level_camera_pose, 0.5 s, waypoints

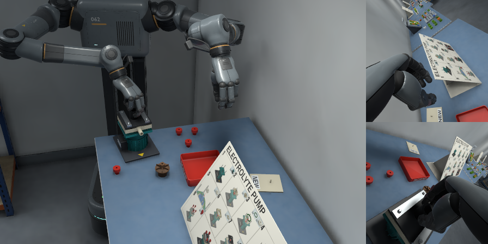R -166 893 1332, -1 100 -2, 71 -1 -70, 21, tips 17 28 123, 25 65 124, 6 66 125, -14 43 56. L 130 700 1105, 0 100 1, -34 -1 94, 24, tips 17 -26 124, 25 -67 124, 6 -67 124, -13 -41 66. Base. Camera 1066, 1 58 82, 100 -2 0
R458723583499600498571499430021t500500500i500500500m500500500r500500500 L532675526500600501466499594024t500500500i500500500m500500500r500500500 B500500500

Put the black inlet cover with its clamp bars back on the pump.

R458725583499600498571499430007t503530488i499485495m500484493 Lr500500499
